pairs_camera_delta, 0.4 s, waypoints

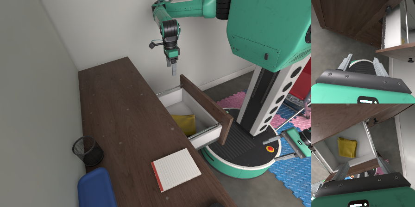R 88 -193 819, 12 73 68, -21 -65 73, 90. L 518 209 657, -57 54 62, -41 -84 35, 66. Camera 1342, -12 -72 -68

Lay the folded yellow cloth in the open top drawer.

R: position x=-2 y=-9 z=+0 rotation rx=+0.1 ry=+0.0 rz=+0.1 | L: position x=+0 y=+0 z=+0
